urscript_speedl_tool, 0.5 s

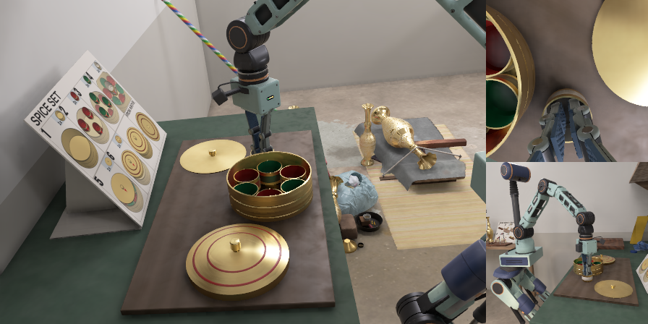R -21 527 937, 0 100 0, -63 0 77, 8. Camera 567, -6 50 86, 99 12 0

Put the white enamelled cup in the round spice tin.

speedl(in_tool([-0.001, 0.000, -0.001, 0.00, 0.00, 0.00]), a=5)
rq_move(224)
